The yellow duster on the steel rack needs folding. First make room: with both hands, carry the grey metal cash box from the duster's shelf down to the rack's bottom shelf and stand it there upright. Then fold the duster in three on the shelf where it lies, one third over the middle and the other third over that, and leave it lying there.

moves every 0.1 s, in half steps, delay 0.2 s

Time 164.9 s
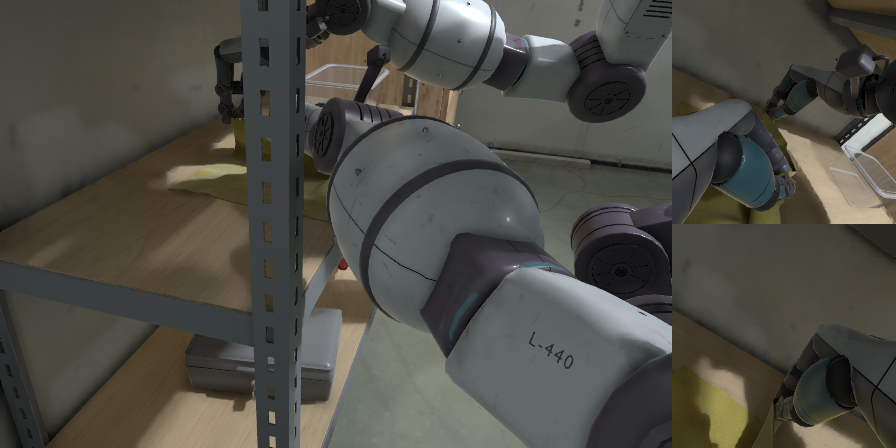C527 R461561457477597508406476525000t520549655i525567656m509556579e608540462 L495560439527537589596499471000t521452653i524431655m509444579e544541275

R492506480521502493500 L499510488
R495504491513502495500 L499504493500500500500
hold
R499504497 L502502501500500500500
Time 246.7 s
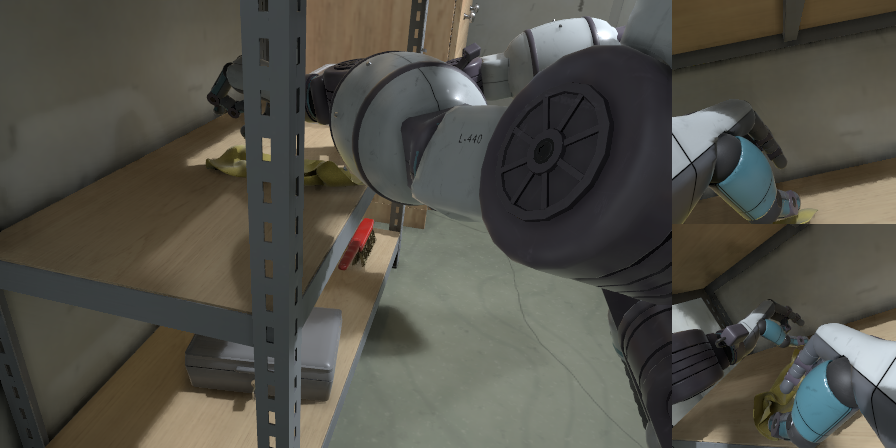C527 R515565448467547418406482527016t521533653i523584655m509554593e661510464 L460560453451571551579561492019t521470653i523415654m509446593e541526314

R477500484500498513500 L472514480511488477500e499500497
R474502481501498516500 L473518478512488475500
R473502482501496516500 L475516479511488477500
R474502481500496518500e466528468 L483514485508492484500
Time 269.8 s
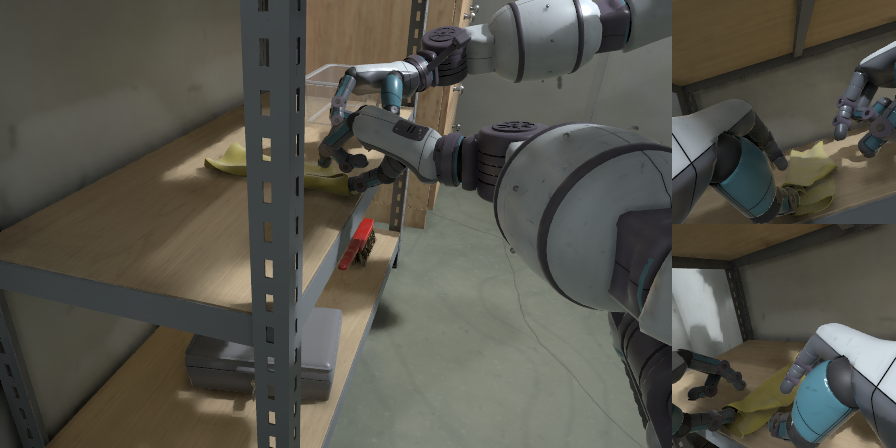C527 R512564452476568431404473507016t521533653i523583655m509555592e656504477 L503570424445570545573567486014t521466653i523418655m508446593e566531283

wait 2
L501502498t500498500i500502500
Lt501494499i501505499m500500499
L503504499t500498500i500502500m500500501
L504504500t500496500i501504500m500500501
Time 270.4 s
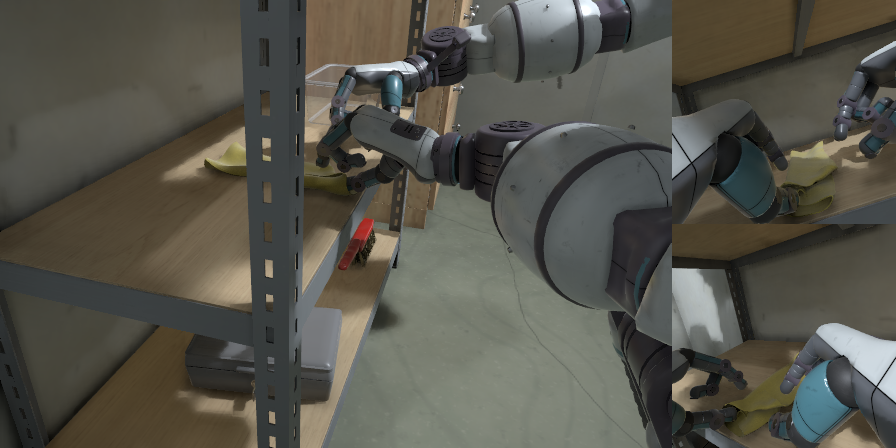C527 R512564452476568431404473507016t521533653i523583655m509555592e656504477 L503570424445570545573567486013t521466653i523418655m508446593e566531283

L504506500t499497500i500504500
L503506499t500496500i501505500
L504506497t500496500i500505500m500500499
L505506498t500496500i500504500
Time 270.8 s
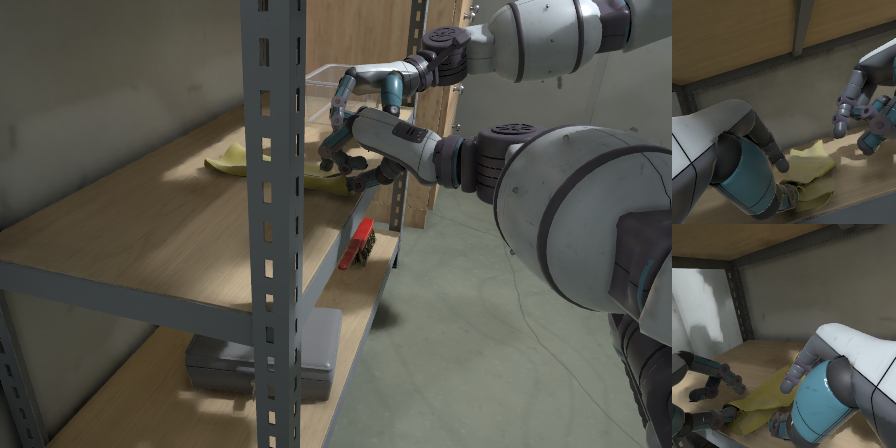C527 R512564452476568431404473507016t521533653i523583655m509555592e656504477 L503571423445570545573567486006t522461653i524423655m508446593e566531283

Lt500496500i501505500
L502502501502500501500t500496500i501505500
Lt500496500i501505500
Lt499496500i500505500
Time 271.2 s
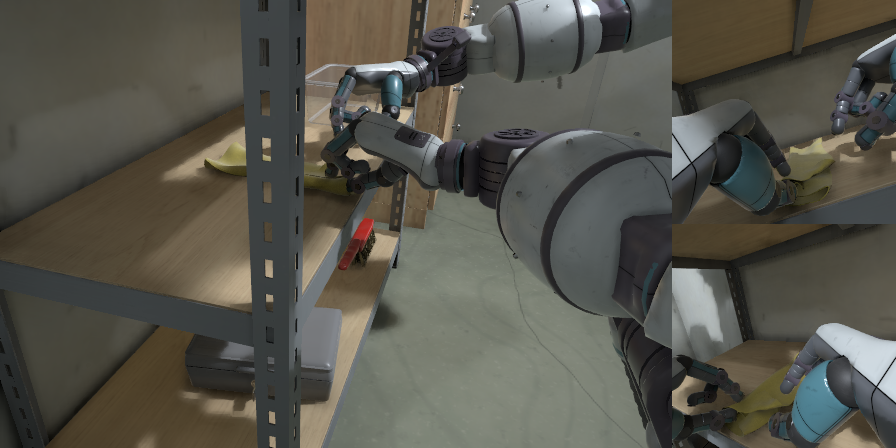C527 R512564452476568431404473507016t521533653i523583655m509555592e656504477 L504572423445570545573567486000t522456653i524428655m508446593e567531283

L500500500t499495500i500505500
Lt500494500i501506499
Lt500493499i501507498
hold
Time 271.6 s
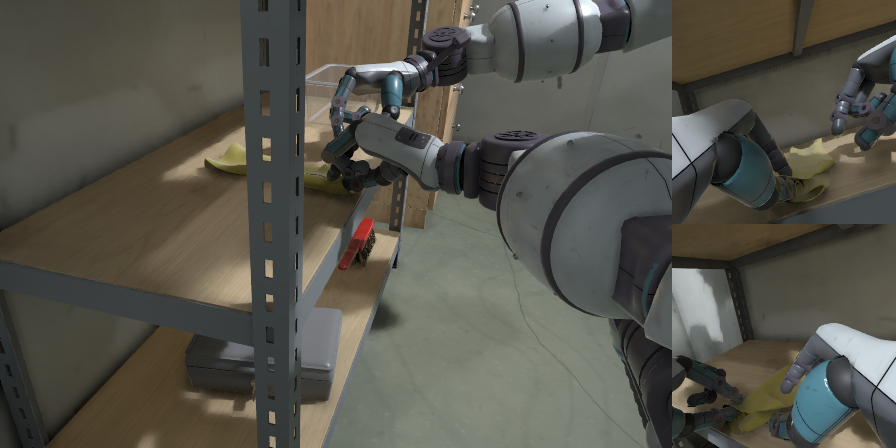C527 R512564452476568431404473507016t521533653i523583655m509555592e656504477 L504572423444570545573567487000t521454654i524432656m508446593e567531283

Lt501487496i502514496m500500498
Lt502481494i503520493m500501496
Lt502479493i504523492
Lm500500496
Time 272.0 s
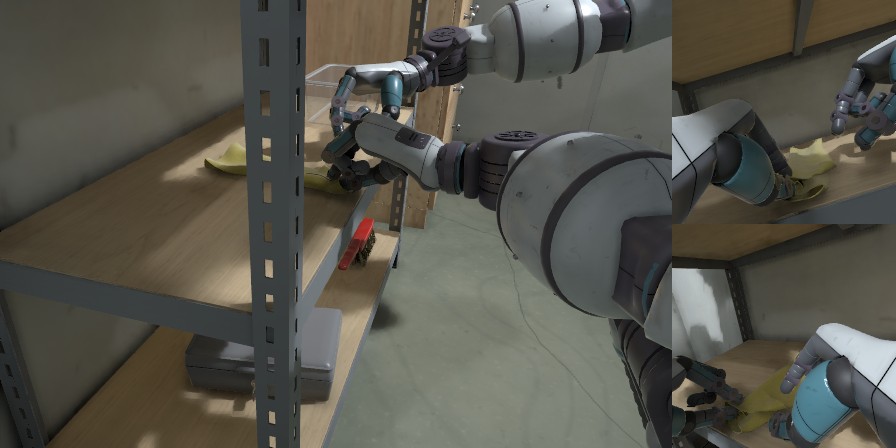C527 R512564452476568431404473507016t521533653i523583655m509555592e656504477 L504572423444570545573567487000t521453654i524432656m508446591e567531283

Lm500500496
Lm500500496
Lt503477492m500500496
Lm500500496
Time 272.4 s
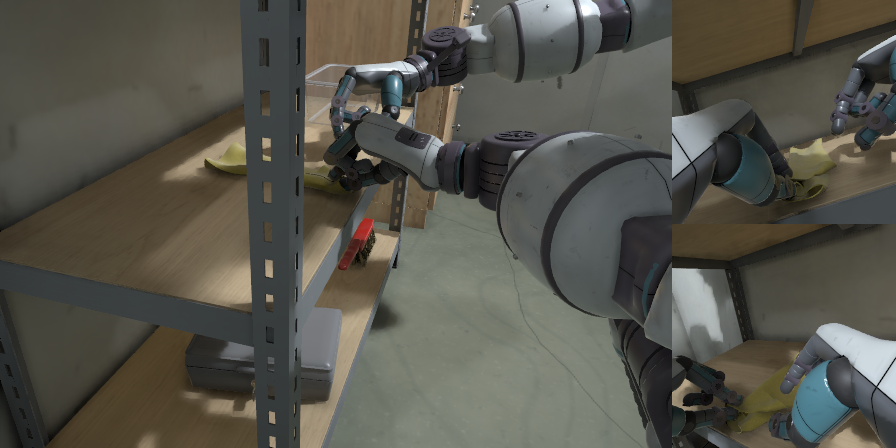C527 R512564452476568431404473507016t521533653i523583655m509555592e656504477 L504572423444570545573567487000t521454655i525434655m508446586e567531283

L500498500504500497500m500500496
L499498497507500495500
L500494496516500490500t502477492m500499498
L500492496525500485500m500499498e496496485
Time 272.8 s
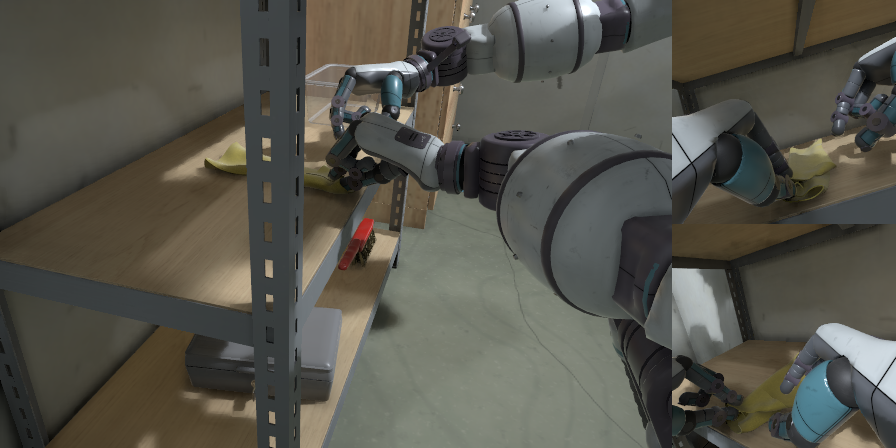C527 R512564452476568431404473507016t521533653i523583655m509555592e656504477 L504572423445570546574566488000t521454655i525434655m508446581e567531283

L500490496530498483500m500498498
L498490495531498482500
L501492494531498482500
L499492493531500482500
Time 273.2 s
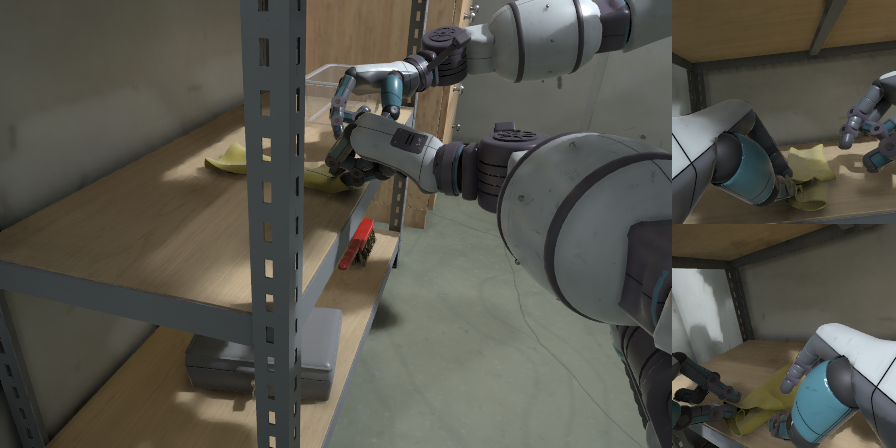C527 R512564452476568431404473507016t521533653i523583655m509555592e656504477 L505569423452565560581558502000t521454655i525434655m508444579e567530279

L499494493530500483500
L497494492530498483500e498496486
L499494493531498482500
L499494493531498482500
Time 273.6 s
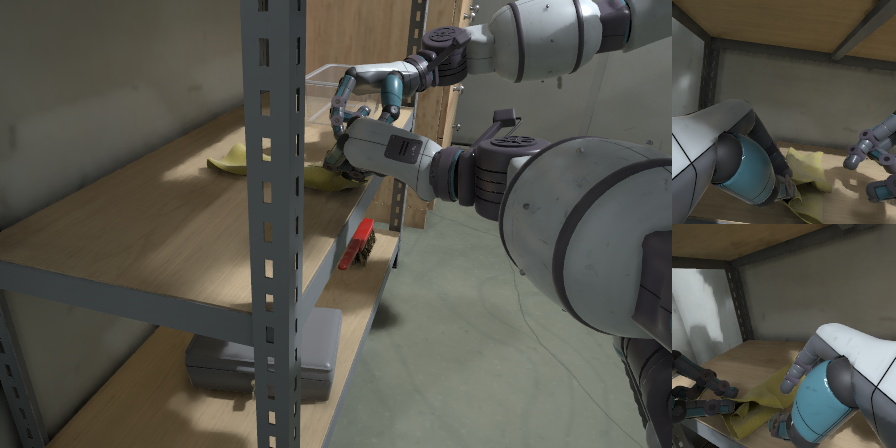C527 R512564452476568431404473507016t521533653i523583655m509555592e656504477 L505568422459555573588546514000t521454655i525434655m508444578e568530276

L500496491530498483500
L499496493530498483500
L498496495525500485500
L499496497516500490500
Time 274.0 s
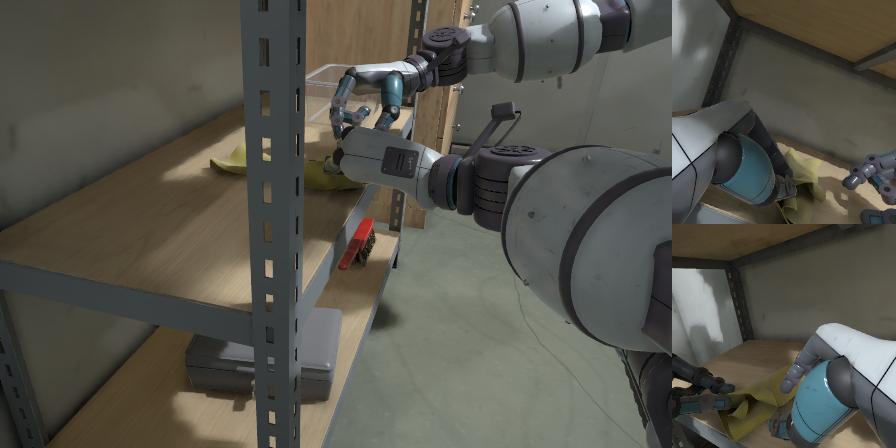C527 R512564452476568431404473507016t521533653i523583655m509555592e656504477 L505566421464544582592533523000t521454655i525434655m508444578e569529274

L501498498510500494500i504521492
hold
hold
Li503521492
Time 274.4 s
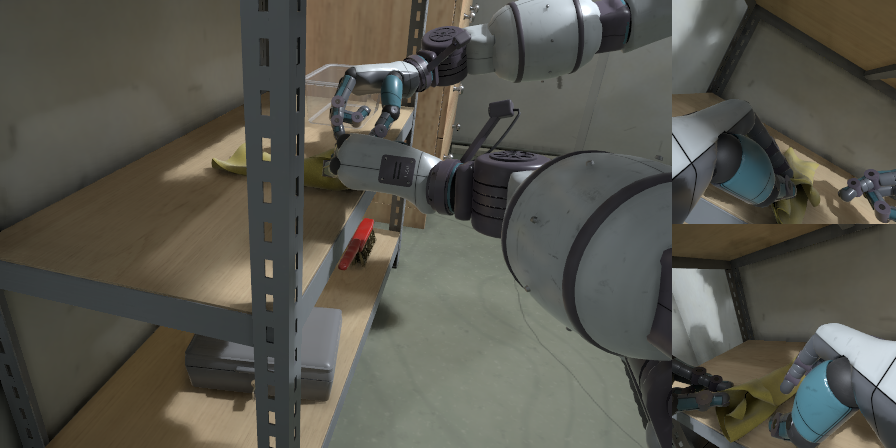C527 R512564452476568431404473507016t521533653i523583655m509555592e656504477 L505565421467537587594524526000t521455655i526435655m508444578e570529273

hold
hold
R503502493500500504500t500502500i500499500
R505504485500500509500t500505500i500496500
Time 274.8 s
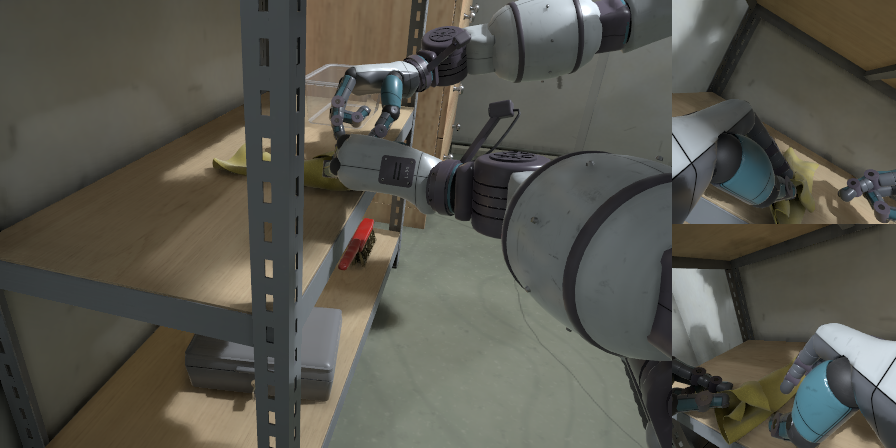C527 R512564452476568431404473507016t521533653i523583655m509555592e656504477 L505565421467537587594524526000t520455655i525435655m508444578e570529273

R509508473501500516500t500506500i501495500
R509508467503500521500t500505500i501495500
R512512461504500524500t500504500i501495500
R510510460504500524500t500504500i500495500
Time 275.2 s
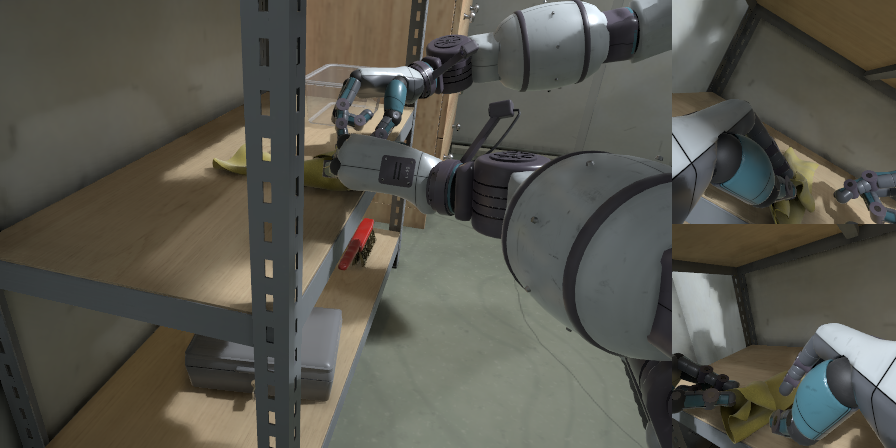C527 R513565447469566432407463506008t521538653i524578655m509555592e659509468 L505565421467537587594524526000t520455655i525435655m508444578e570529273

R507512463502500519500t500504500i500495500
R500510467501500512500t500504500i501495500
R496510471t500504500i501495500
R492510474499498502500t500504500i501495500
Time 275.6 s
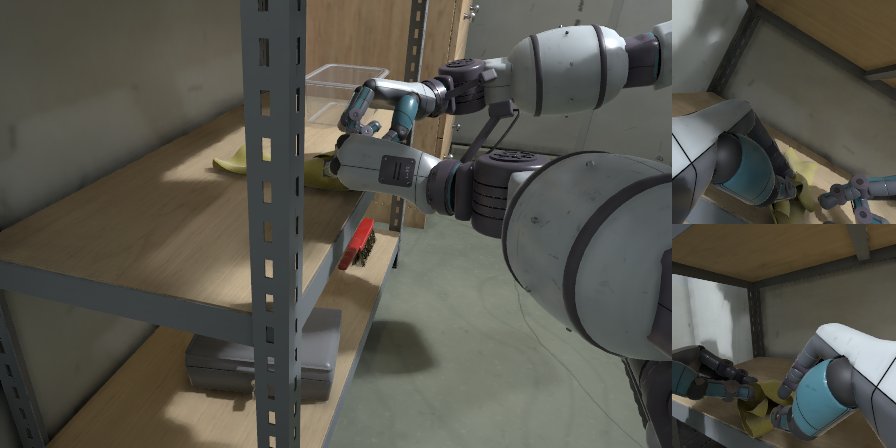C527 R514567440461563433413451505000t522543653i524572655m509555592e661516453 L505565421467537587594524526000t520455655i525435655m508444578e570529273

R490510475t499504500i500495500e492508494
R489510477500500500500t499505500i500495500e494506495
R493508483t500505500e496504494
R495504487t500505500i500496499e498502495
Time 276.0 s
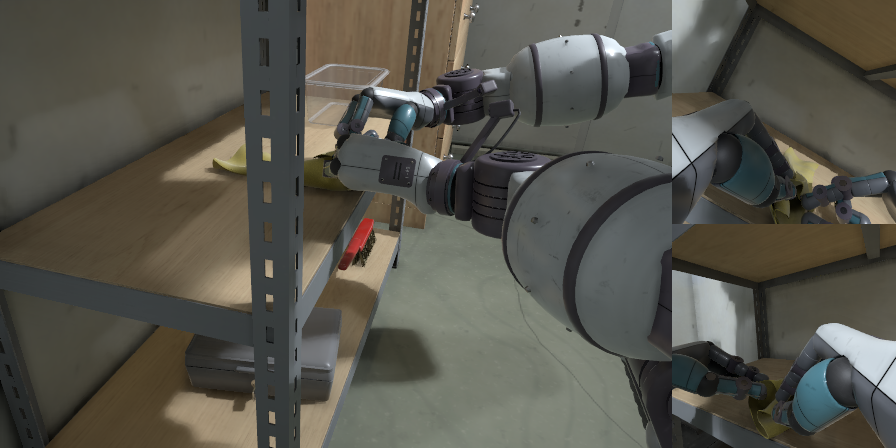C527 R513569435461562432413450505000t521547653i525567655m509555592e660517451 L505565421467537587594524526000t520455655i525435655m508444578e570529273

Rt500506500i501495499
Rt501503499i501496499
Rt501508497i501491497m500499499
Rt501514495i502486495m500499496
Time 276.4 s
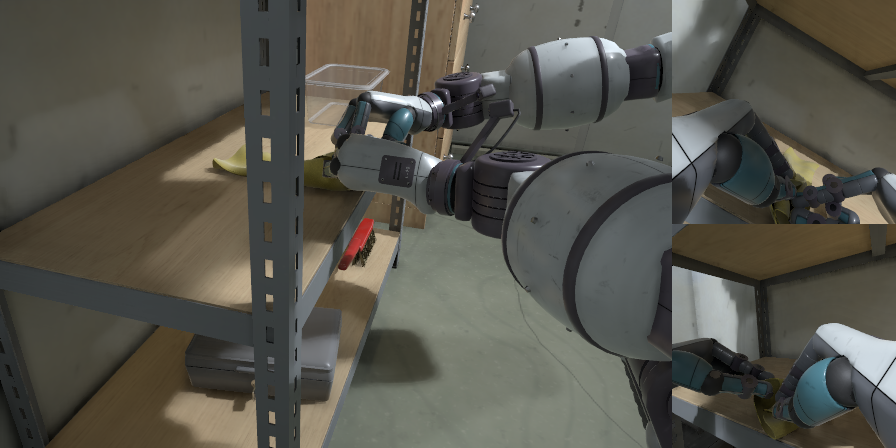C527 R512570433460562433413450505000t521550654i525566655m509555592e659518450 L505565421467537587594524526000t520455655i525435655m508444578e570529273

R500502500t502518494i503483494
R500508500i503483494m500500496
R500516500m500500496
R500520500m500500496
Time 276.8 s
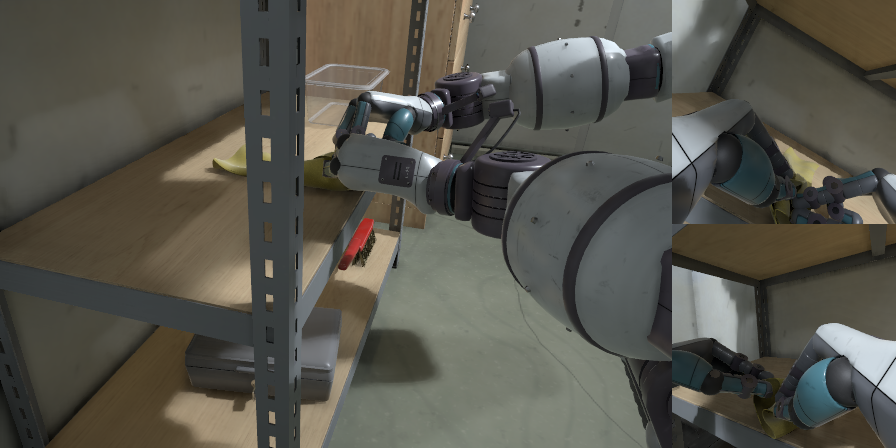C527 R512571433460562433413450505000t521550654i525564655m509554588e659518450 L505565421467537587594524526000t520455655i525435655m508444578e570529273

R500520500m500500496
R500518500m500500496
R500514500m500500496
R500512500m500500496
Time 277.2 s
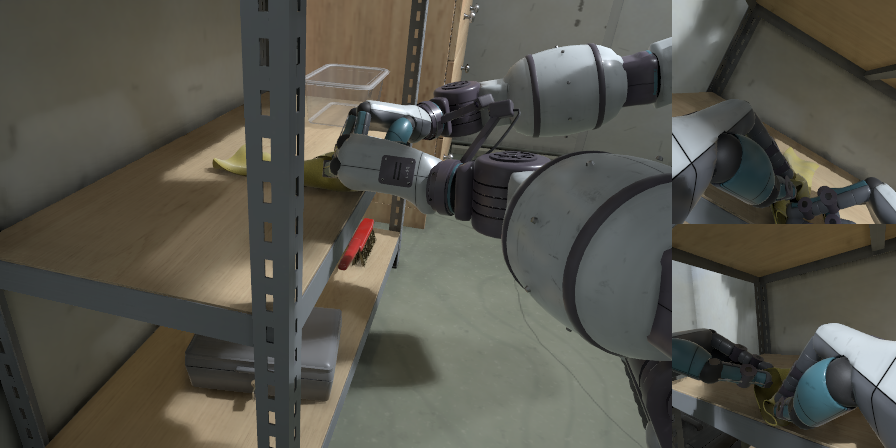C527 R512574433460562432413450505000t521550654i525564655m509554584e658519448 L505565421467537587594524526000t520455655i525435655m508444578e570529273

Rm500501497
R499508497
R499508497m500501499
hold
hold
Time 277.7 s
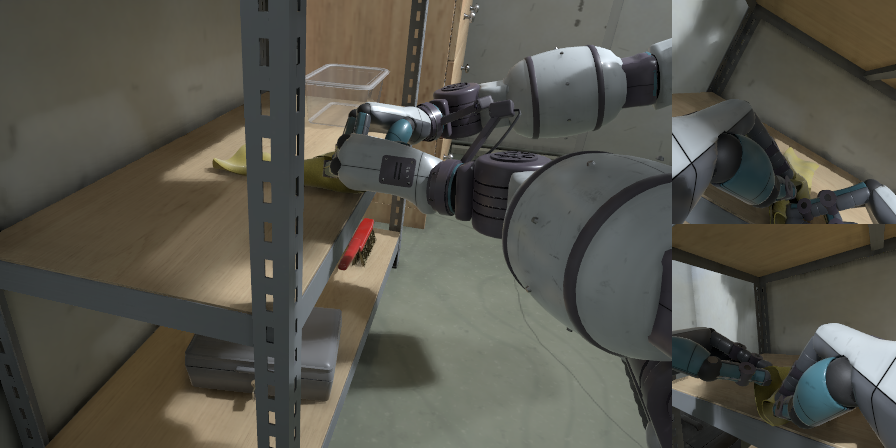C527 R512574433460562432413450505000t522551654i525565655m509555579e658519448 L505565421467537587594524526000t520455655i525435655m508444578e570529273

L498500499t503478493i503518493
L499500497t502481495i502515495
L498498495t502484496i502513496
L499496493501500498500t502486496i502512496
L498496490t502487496i502511496
L498496490502500496500t502488497i502510497m500500501e494496488
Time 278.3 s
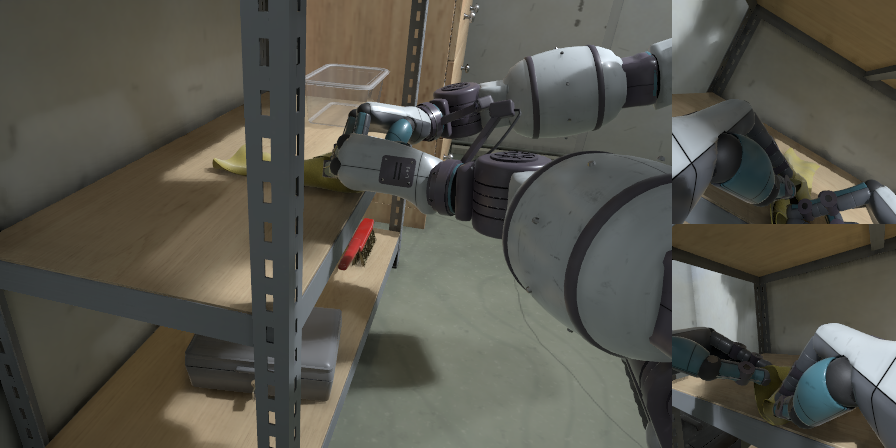C527 R512574433460562432413450505000t522551654i525565655m509555579e658519448 L505565420467537587594524526000t520454655i525434655m508444578e570529272

L498494490m500501502e493496488
L496494489501500498500t502488497i501508498m500501503
L498494490501500498500m500501503
L498494490502500496500m500500503
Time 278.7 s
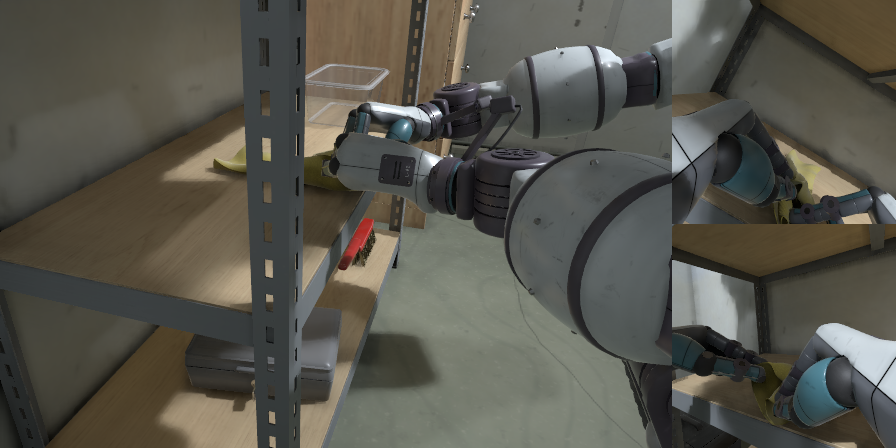C527 R512574433460562432413450505000t522551654i525565655m509555579e658519448 L505564418467537587594522526000t520455655i526436655m508444579e569528270

L498494490
L496494489501500498500m500500502
L496494489501500498500
L497494488502500496500
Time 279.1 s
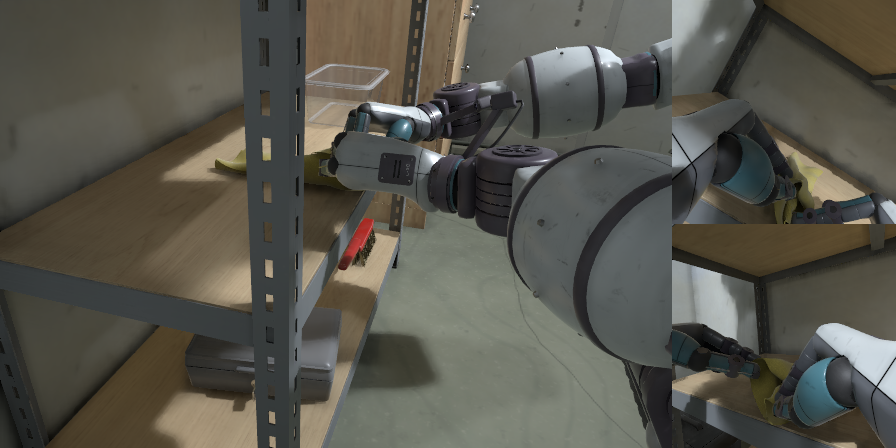C527 R512574433460562432413450505000t522551654i525565655m509555579e658519448 L504562416468537587594520526000t520455655i525435655m508445583e570527268

L497492488m500500501
L497492488
L496492489503498499500
L495494491t502489497
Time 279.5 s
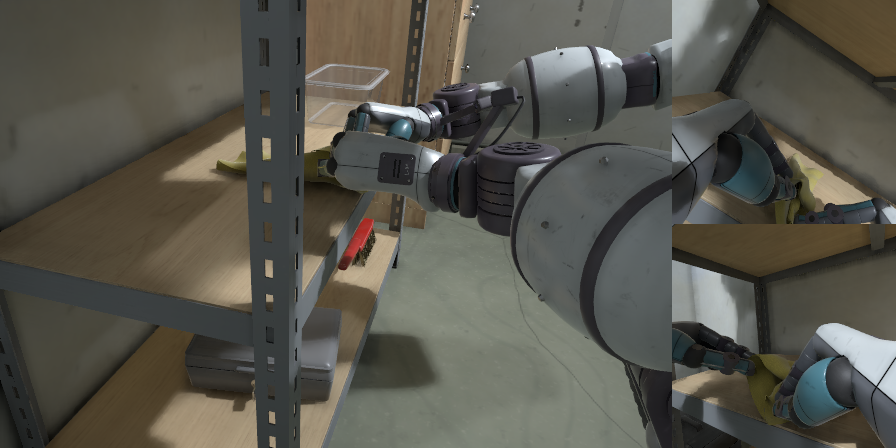C527 R512574433460562432413450505000t522551654i525565655m509555579e658520448 L504561414469536588595518526000t520455655i525435655m508445584e570527265

L496494494i501507498
L497496496500500500500
L497496496
hold
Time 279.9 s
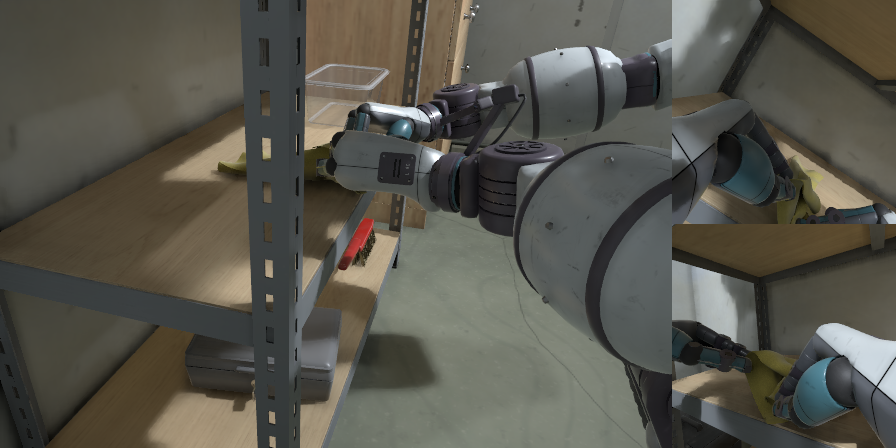C527 R511574433460562432413450505000t522551654i525565655m509555579e658520448 L504561413469536588595517527000t520456655i525436655m508445585e570526265

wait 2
L497496496m500500501
L497494496t502489497i501505498
L496492494m500500502
L495492491501500498500i501504499
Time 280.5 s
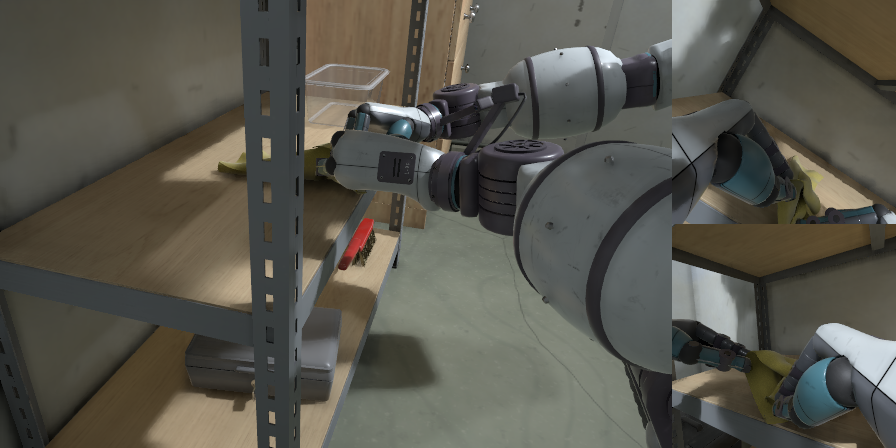C527 R512574433460562432414450505000t522551654i525565655m509555579e658520448 L504561413469536588595517527000t519456655i525437655m508445585e570526264

L495494491m500500502
L496494494
L496494494
L497492492e491494491
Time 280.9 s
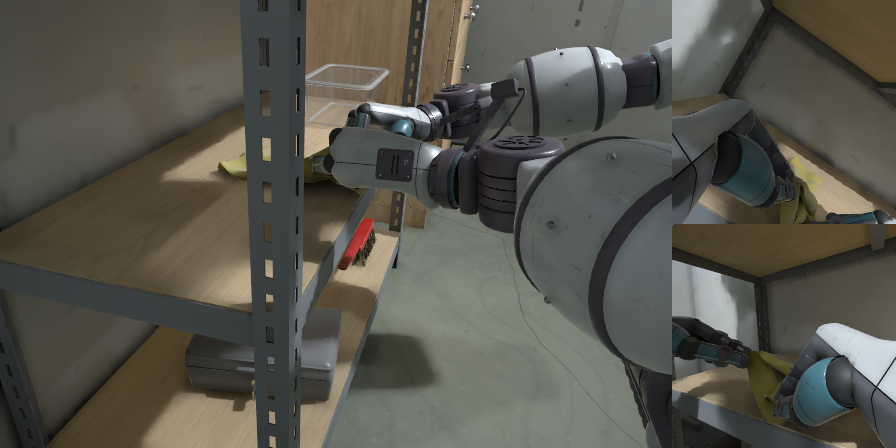C527 R512574433460562432413450505000t522551654i525565655m509555579e658520448 L503559411469536588595516527000t519456655i526437655m508445588e570526263

L497492492501500498500m500500501
L496492494
L500500500500500500500
L499502502
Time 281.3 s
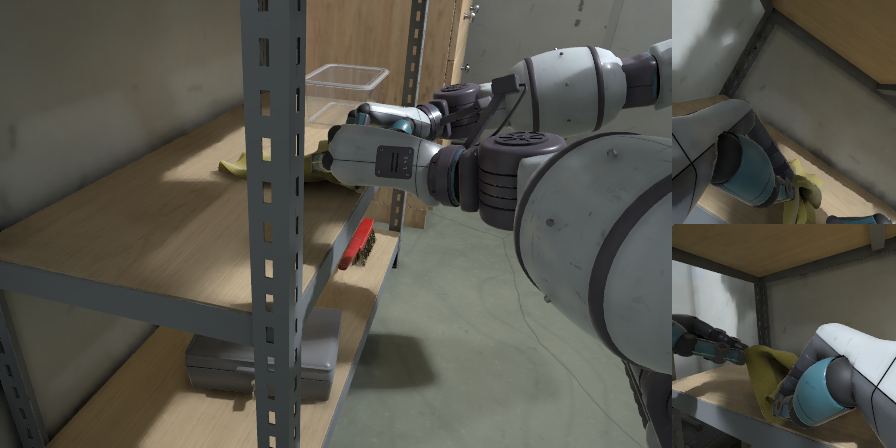C527 R511574432460562432414450505000t522551654i525565655m509555579e657520448 L503558410470536588595515527000t519456655i526437655m508445588e569525261

hold
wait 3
L497500501
L499502502t503486497i501507498
L499502502t503481495i501512496m500500498
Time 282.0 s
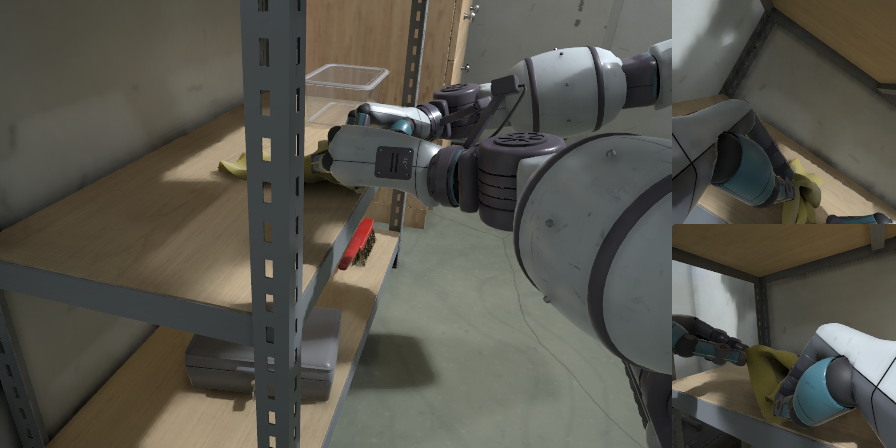C527 R511574433460562432414450505000t522551654i525565655m509555579e657520448 L503559410470536588595515527000t519456655i526437655m508445589e569525262

L499502502t504477493i503517494m500500496
L499502502
L500502500m500500496
Lm500500496
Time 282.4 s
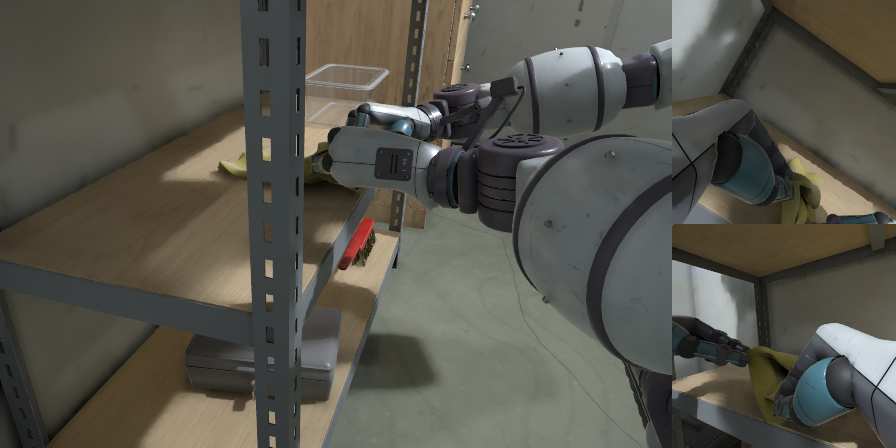C527 R512574433460562432414450505000t522551654i525565655m509555579e657520448 L503559411470536588595515527000t520455655i527437655m508445586e569525262

hold
Lm500500496
Lm500499497
hold
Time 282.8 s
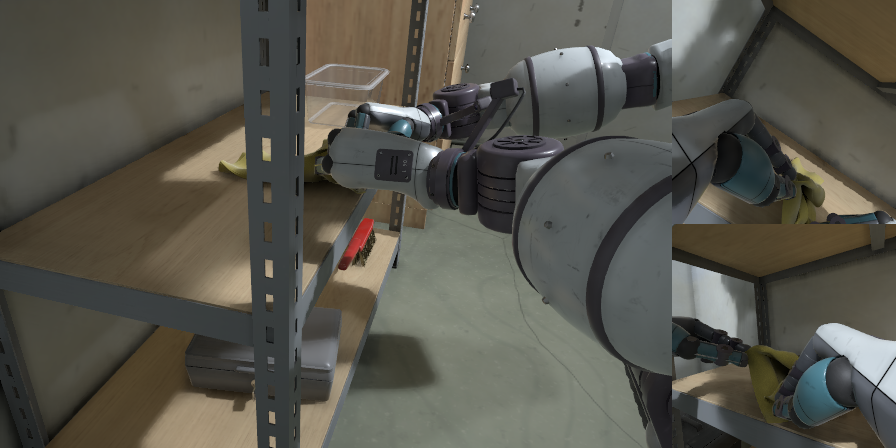C527 R511574433460562432414450505000t522551654i525565655m509555579e657520448 L503559411470536588595515527000t520454655i529437655m508445581e569525262

R500500500500500500500t501515495
R501502503t500507497i501492497m500500504
R502502505t500493499i499507500m500498509
R502496510499500497500t500485500i498516501m500499509
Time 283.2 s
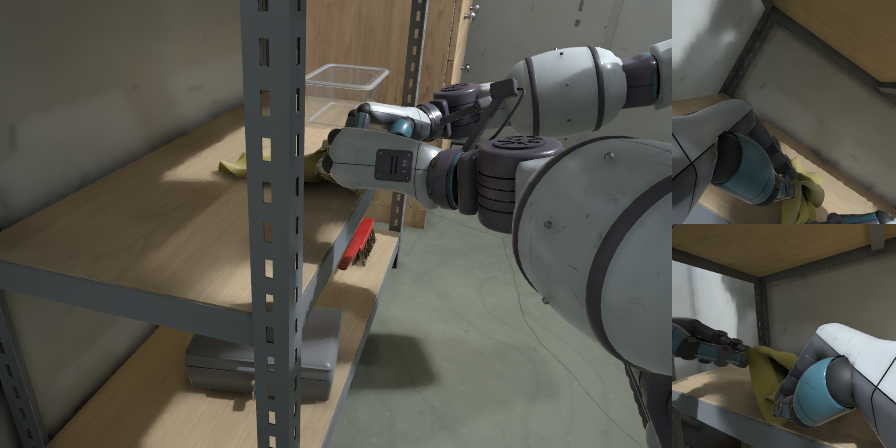C527 R511574433460562432414450505000t522551654i525565655m509555579e658520448 L503559411470536588595515527000t520454655i529437655m508444579e569525262

R501490516496500494500t499483500i497517499m500500508
R497484525490500489500t498483500i498513499m499501507
R492484534481498484500t498487500i499505499m500500503
R490482544476498482500t500498500i500501500m500500502
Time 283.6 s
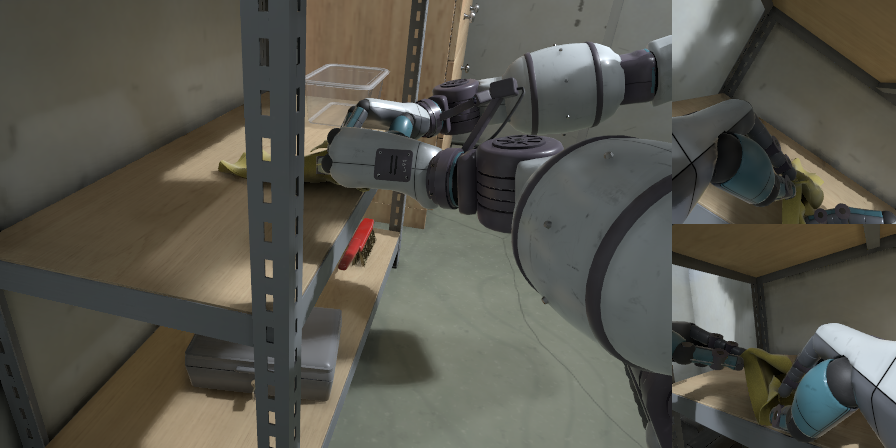C527 R512572436463561430411454507012t522535653i523581655m509554591e657518452 L503559411469536588595515527000t518452654i529438655m508444579e569525262

R489484546475500479500t500503500
R489484546475500479500
R491486542475498479500 Lt507489496
R492488534481498484500
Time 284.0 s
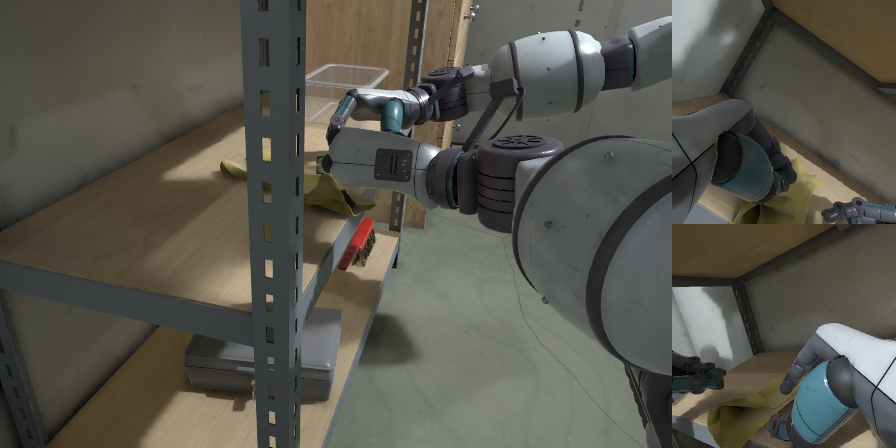C527 R510568444471553420406469514014t521534653i523582655m509554592e653515463 L503559411469536588595515527000t515444652i529442653m508444579e569525262

R494492522487500489500 Lt507504502i496494502m500501505
R497496510 Lm500501508
R498498504499500497500 Lm500501510
Lt508498500i499500500m500500505
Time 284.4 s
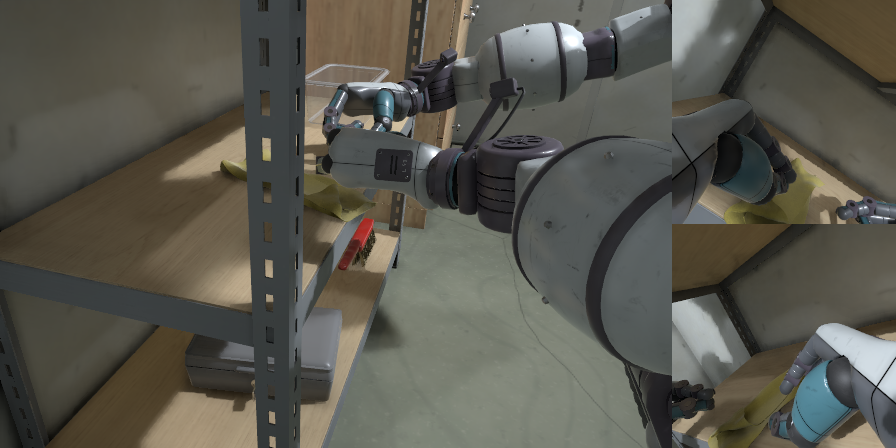C527 R509566449476546415404479516013t521534653i523582655m509554592e649513468 L503559411470536588595515527000t514446652i527439654m508445583e569525262

R500500500500500500500 Lt508500500i500498500m500500502
Lt507501500m500500501
Li500497501
Lt507500500i500498501m501500500
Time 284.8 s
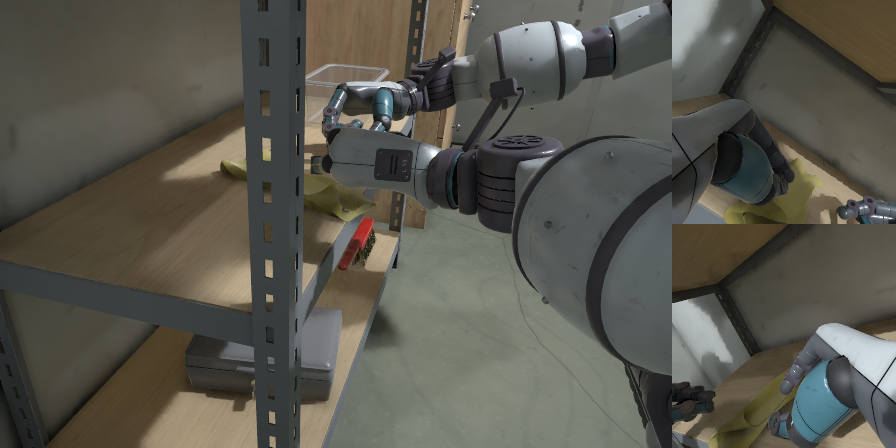C527 R509566449476546415403479516013t521534653i523582655m509554592e649513469 L503559411470536588595515527000t513447652i526439654m508445589e569525262

R494500499e497496507 Lm500500498
R483498498504502500500 Lm500500497
R465494499510504503500 Lt506500500i500497501
R448492497513504504500 Li501497501m500500498
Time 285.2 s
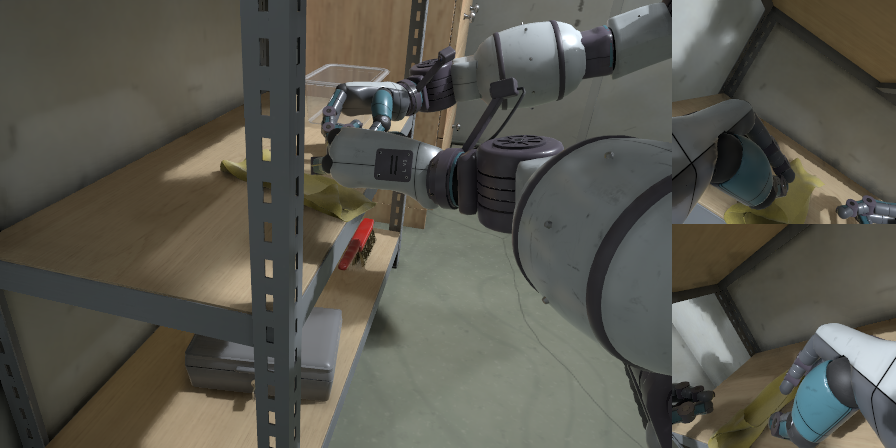C527 R508566449476547415404479516013t521534653i523582655m509554592e649512469 L503559411470536588595515527000t514447651i527439654m509446588e569525262

R432488498516506503500 Lt506501500
R426486497518508504500
R427488496518508504500 Li500497501
R431492496518506504500e455502516 Lt504500500
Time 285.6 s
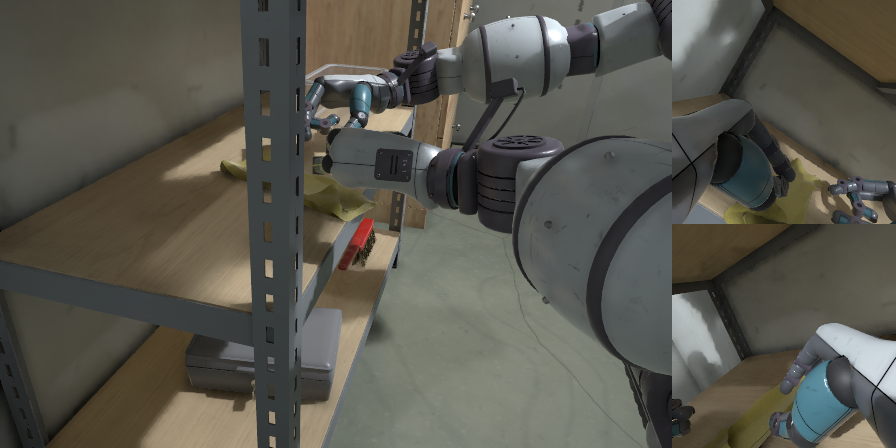C527 R496565449472554421405475517013t521534653i523582655m509554592e643513470 L503559411469536588595515527000t515448651i528438654m509446586e569525262

R436498496516506503500e457502515
R442504496516508503500e462504506
R447508494513508504500e464508496
R452510494513506504500 L500500500
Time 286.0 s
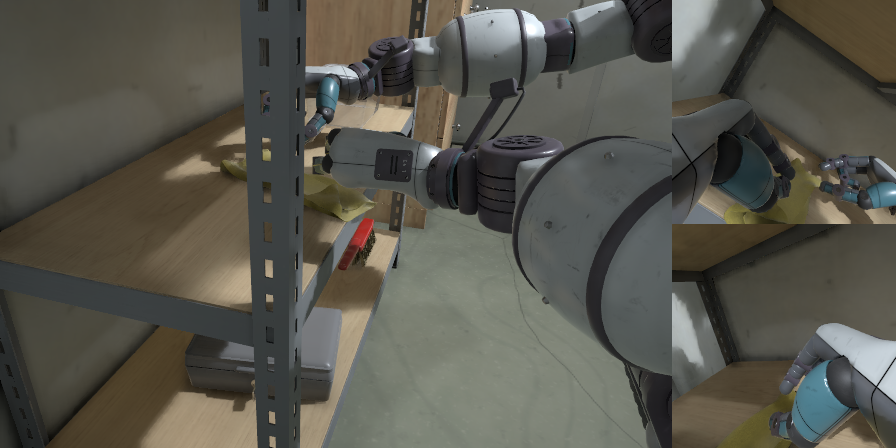C527 R480565448467563430406470518013t521534653i523582655m509554592e632514473 L503559411469536588595515527000t517449651i528436655m509446586e569525262

R454516493512506503500
R453514495512506503500
R461512494510504503500
R470506497508504502500
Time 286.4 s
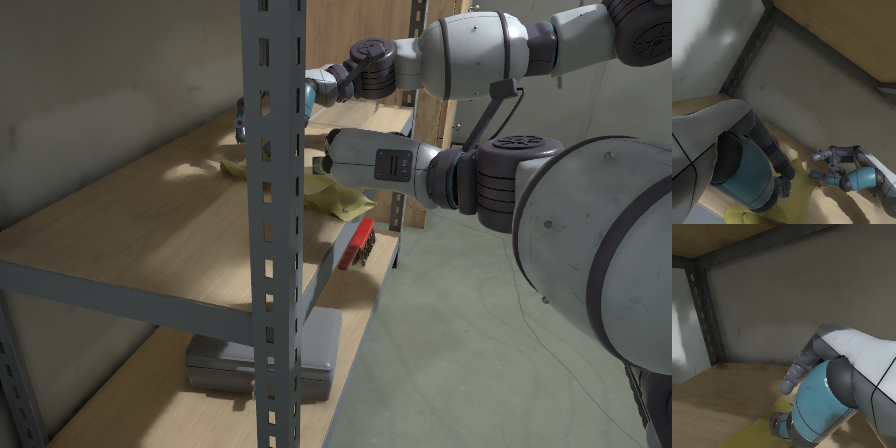C527 R472567447463567436408466519013t521534653i523582655m509554592e626516472 L503559411469536588595515527000t517449651i528435655m509446586e569525262

R486506498
R495502497
R498500499502500501500
hold
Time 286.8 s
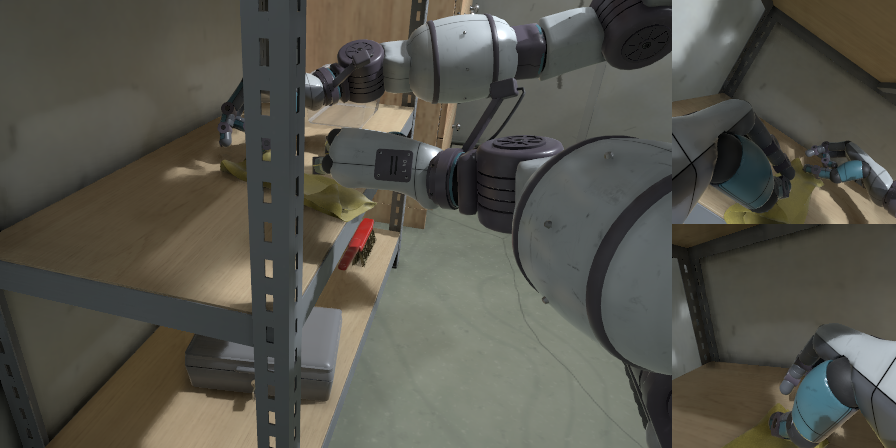C527 R466569447461569439408465519013t521534653i523582655m509554592e621517471 L503559411469536588595515527000t517449651i528435655m509446586e569525262

R500500500
R502506501
R500512500
R500516500 Li500501500
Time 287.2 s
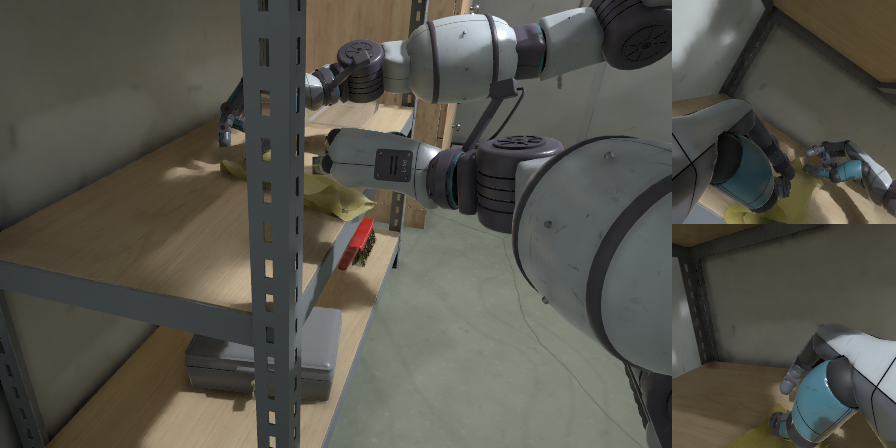C527 R466569447460569440409464519013t521534653i523582655m509554592e621517470 L503559411470536588595515527000t517449651i528435655m509446586e569525262

R500516500
R502514501
R500510500
hold
